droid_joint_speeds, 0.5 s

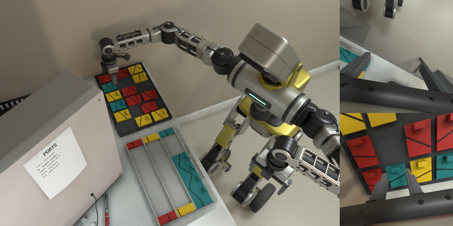R joints 70 88 -73 64 91 -87 -4, 337 -651 60, 0 0 -100, 33 94 0, 38. L joints 102 60 -76 130 -70 104 -106, 309 209 197, 0 0 -100, 0 100 0, 110. Torso joints 295. Base. Camera 872 309 1176, -42 -44 -80, -72 69 1

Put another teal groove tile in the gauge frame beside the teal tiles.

[-0.03, -0.01, -0.01, -0.03, 0.02, 0.03, -0.02, 0.66, 0.00, 0.00, 0.00, 0.00, 0.00, 0.00, 0.00, 0.00, 0.000, 0.000, 0.000, 0.000]
